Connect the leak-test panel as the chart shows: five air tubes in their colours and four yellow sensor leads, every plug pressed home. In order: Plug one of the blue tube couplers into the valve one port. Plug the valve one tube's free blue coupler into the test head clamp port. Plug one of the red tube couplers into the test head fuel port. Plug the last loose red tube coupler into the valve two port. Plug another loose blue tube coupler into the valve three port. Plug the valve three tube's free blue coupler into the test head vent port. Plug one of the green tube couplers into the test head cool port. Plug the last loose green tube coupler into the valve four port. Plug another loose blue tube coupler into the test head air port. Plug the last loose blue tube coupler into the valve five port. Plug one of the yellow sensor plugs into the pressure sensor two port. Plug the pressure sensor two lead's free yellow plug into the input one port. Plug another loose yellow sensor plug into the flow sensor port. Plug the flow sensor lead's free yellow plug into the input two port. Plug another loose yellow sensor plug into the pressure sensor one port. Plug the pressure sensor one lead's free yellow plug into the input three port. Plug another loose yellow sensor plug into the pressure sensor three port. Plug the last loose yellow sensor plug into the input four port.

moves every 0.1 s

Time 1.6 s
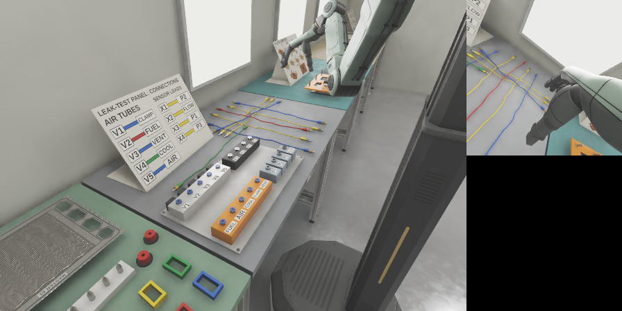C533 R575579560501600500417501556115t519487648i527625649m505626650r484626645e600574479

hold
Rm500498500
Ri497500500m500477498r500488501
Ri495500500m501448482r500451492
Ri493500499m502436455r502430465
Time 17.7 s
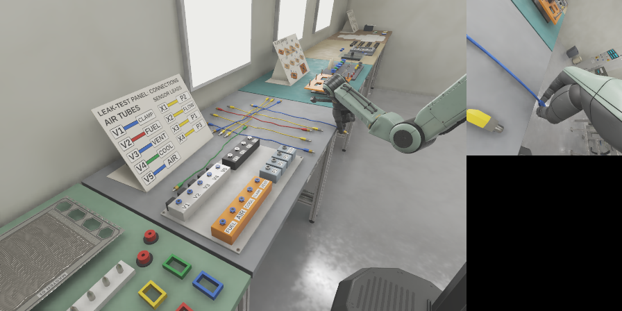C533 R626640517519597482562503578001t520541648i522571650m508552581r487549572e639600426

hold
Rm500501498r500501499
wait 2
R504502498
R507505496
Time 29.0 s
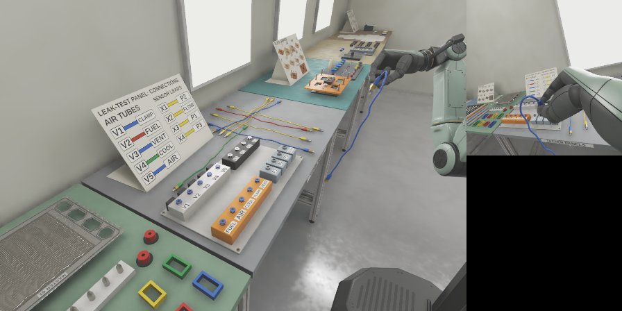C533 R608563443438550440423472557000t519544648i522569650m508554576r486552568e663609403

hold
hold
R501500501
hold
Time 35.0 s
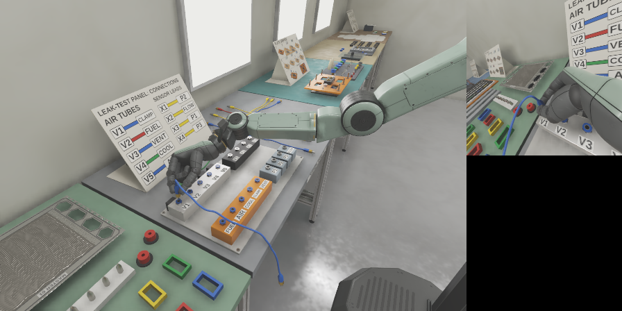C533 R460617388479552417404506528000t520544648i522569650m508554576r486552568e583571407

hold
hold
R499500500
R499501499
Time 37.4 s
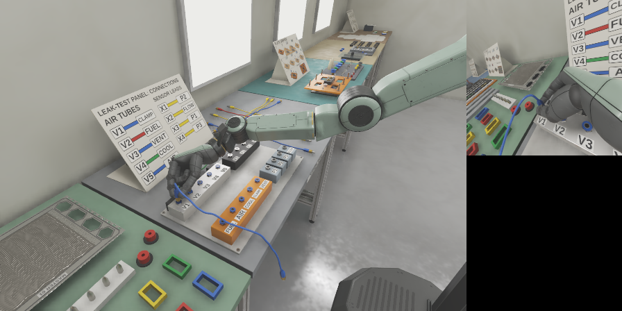C533 R460621388479552417404506529000t521544648i522569650m508554576r486552568e581568407

hold
R501501499
R501502498
R501505498
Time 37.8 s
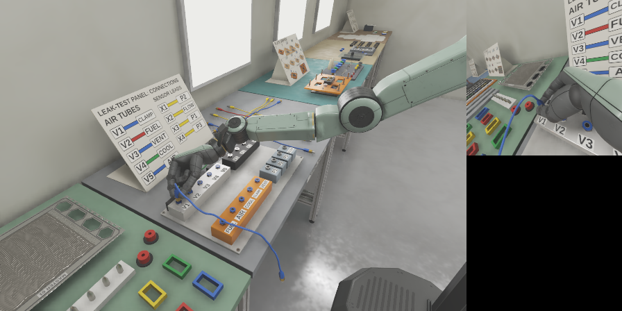C533 R460621388479552417404506529000t521544648i522569650m508554576r486552568e582569407

R501508499
R501510499
R501512499t501525490i504475489
R501511499
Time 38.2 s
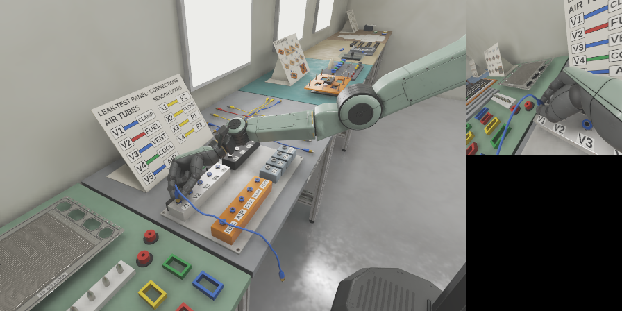C533 R460622388478552417404506529000t522544648i523569650m508554576r486552568e580567408

hold
hold
hold
R500507498
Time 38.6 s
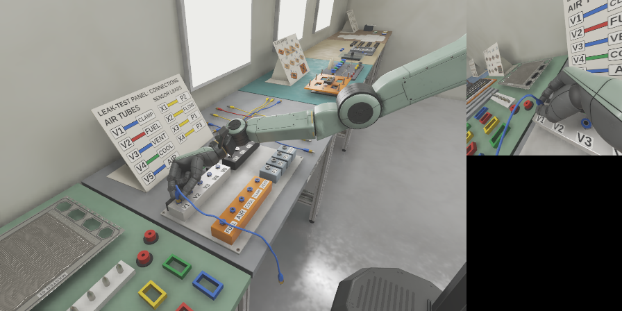C533 R460623388478552417404506529000t523543648i525569650m508554576r486552568e580567408

R501508498
R501508498
hold
hold
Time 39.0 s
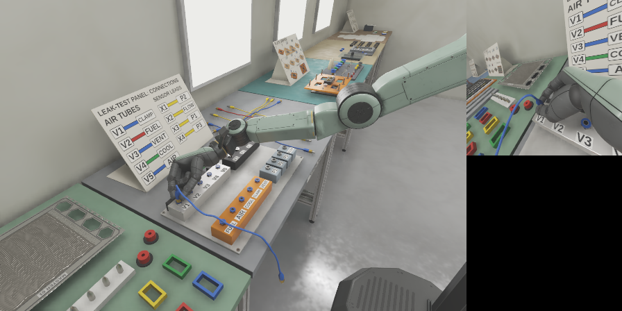C533 R460623388478552417404506529000t523544648i525569650m508554576r486552568e580567408

R500506498
R500503498
R500500498
R500499498
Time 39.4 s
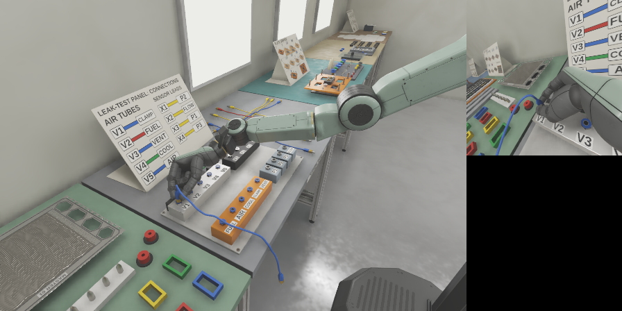C533 R460622388479552417404506529000t522544648i525569650m508554576r486552568e581568407

R500499498
hold
hold
R500499499t501513496i500487495
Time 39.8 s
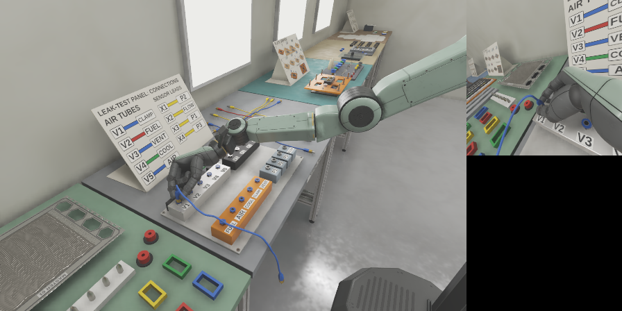C533 R460622388479552417404506529000t521544648i525569650m508554576r486552568e581569407

Rt501500500i500499500
Rt500499500i500501500
hold
Rt500499500i500500499
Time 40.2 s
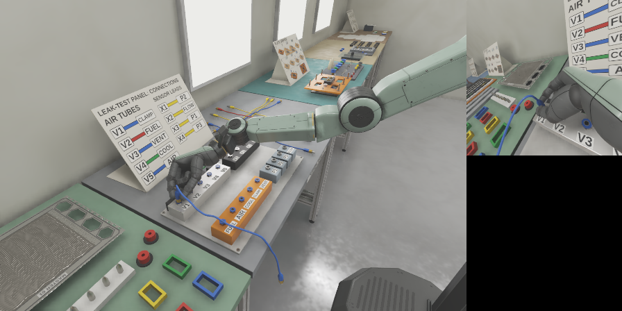C533 R460622388479552417404506529002t521542649i525572650m508554576r486552568e581569407

Ri500501500
Rt500495500i500504500m500500501r500500501
Rt499492500i498507500m500499506r500498505
Rt499494500i497506500m500498509r501497508
Rt499497500i497502500m500498509r501497508
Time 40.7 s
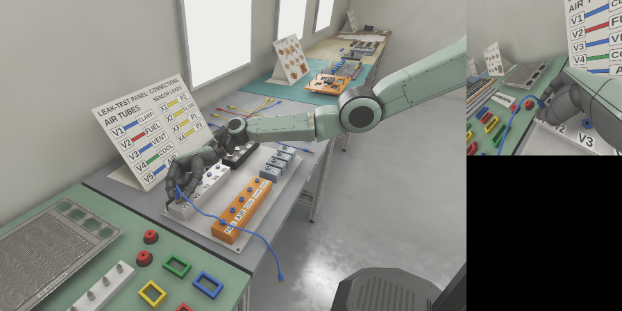C533 R460622387479552417404506529011t521535649i523578650m508552581r486550572e581569407

Ri498500500m499500507r500499506
Rt499500500m499501504r500500504
Rm500500503
Rm500500502
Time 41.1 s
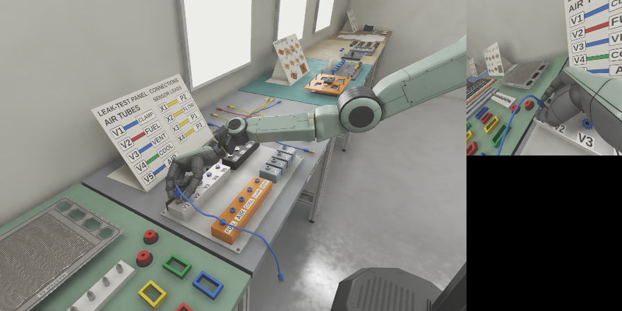C533 R460622387479552417404506529012t520534649i521578650m508552588r487548579e581569407

R501497504r500500501
R503492511m500501501
R505486517
R508480520500501500500
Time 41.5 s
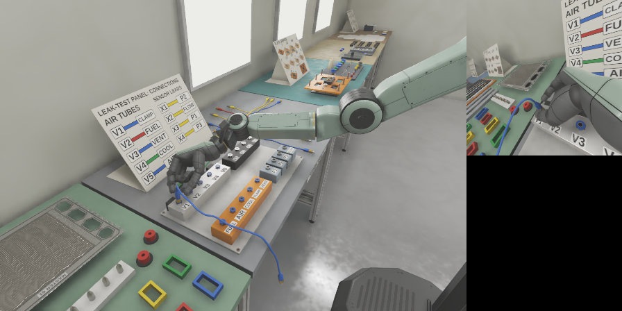C533 R461619392479552417404506529012t520534649i521578650m508552590r487548580e584571409

R511478518500502500500t500497500i499503500
R513478510501503501500
R514479504501504501500t500497500i499503500
R515480500501504500500
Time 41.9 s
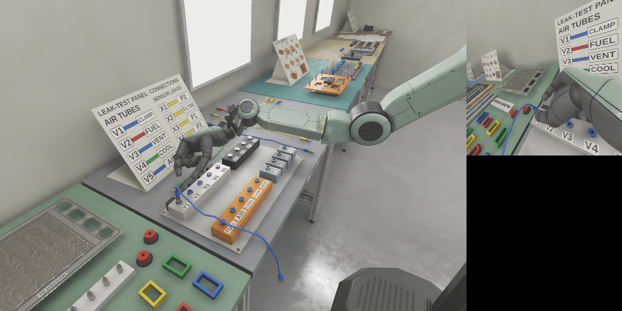C533 R466610397475553419406505533016t519532649i520580650m508553590r487549580e593581408

R515480500501504500500
R517478500501505501500
R520474500501506501500
R521472500502506501500
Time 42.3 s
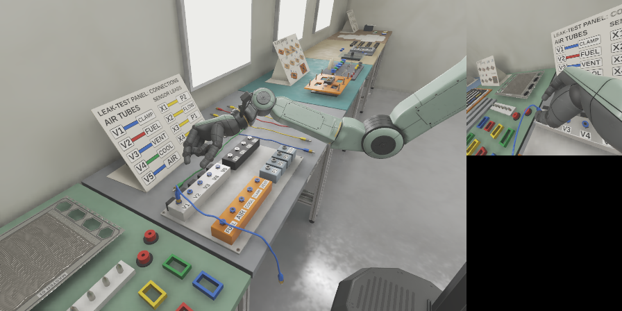C533 R474599398466555424410503542017t519531649i520581650m508553590r487549580e602590405

R524474497503506500500
R528478493503507499500
R531481490504508499500
R537488482505509498500
